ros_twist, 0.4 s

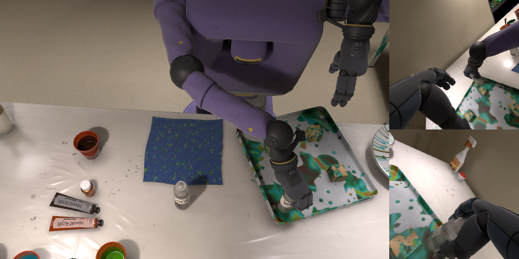R 667 122 97, -1 1 -100, 83 55 0, 35, tips 18 11 106, 26 61 107, 7 61 107. L 471 190 321, 0 0 -100, -100 0 0, 83, tips 17 11 104, 26 -92 107, 7 -92 107. Camera 1052 -110 949, -56 -4 -83, -7 100 0

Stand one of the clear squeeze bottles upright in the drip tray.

right_twist: {linear: {x: -0.001, y: 0.001, z: -0.026}, angular: {x: 0.00, y: 0.00, z: 0.00}}
right_gripper: {position: 0.020}
right_thumb: {thumb_x: 0.000, thumb_y: 0.000, thumb_z: 0.000}
right_index: {index_x: 0.000, index_y: 0.000, index_z: 0.000}
right_middle: {middle_x: 0.000, middle_y: 0.000, middle_z: 0.000}
left_twist: {linear: {x: 0.000, y: 0.000, z: 0.000}, angular: {x: 0.00, y: 0.00, z: 0.00}}
left_gripper: {position: 0.083}
left_thumb: {thumb_x: 0.000, thumb_y: 0.000, thumb_z: 0.000}
left_index: {index_x: 0.000, index_y: 0.000, index_z: 0.000}
left_middle: {middle_x: 0.000, middle_y: 0.000, middle_z: 0.000}
